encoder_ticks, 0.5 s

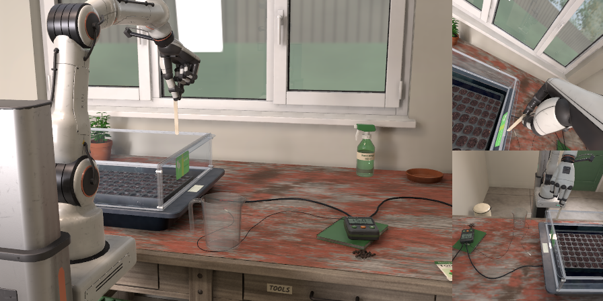R joints 3 4 86 -27 62 0, 673 -43 409, 0 0 -100, 96 -29 0, 0, tips 18 63 175, 23 81 177, 10 64 89, -15 61 79, -32 59 72. Torso joints 477. Camera -1033 -688 628, 94 26 -22, 27 -96 -1
2084,2099,3031,1745,2756,2049,0,18,63,175,23,81,177,10,64,89,-15,61,79,-32,59,72,477

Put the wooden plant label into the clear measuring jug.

2194,1976,3164,1809,2736,1956,0,19,66,174,23,78,176,9,64,89,-15,61,79,-31,59,72,477
